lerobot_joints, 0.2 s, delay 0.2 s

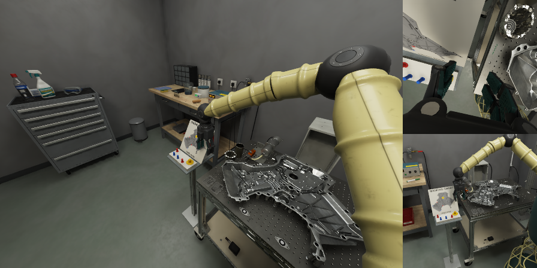R joints 126 11 47 91 130 61 -84, 771 42 131, 0 0 -100, -66 -75 0, 68. Torso joints 505. Base. Camera 140 8 616, 85 8 -52, 9 -100 0
{"j1.pos": 125.8, "j2.pos": 11.1, "j3.pos": 46.9, "j4.pos": 91.2, "j5.pos": 130.1, "j6.pos": 61.3, "j7.pos": -83.6, "grip.pos": 60, "t1.pos": 504.7, "forward.pos": 0.0, "left.pos": 0.0, "turn_left.pos": 0.0}

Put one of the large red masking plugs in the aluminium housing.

{"j1.pos": 120.4, "j2.pos": 2.6, "j3.pos": 50.4, "j4.pos": 77.6, "j5.pos": 132.1, "j6.pos": 65.5, "j7.pos": -84.6, "grip.pos": 60, "t1.pos": 504.4, "forward.pos": 0.2, "left.pos": 0.0, "turn_left.pos": 0.0}
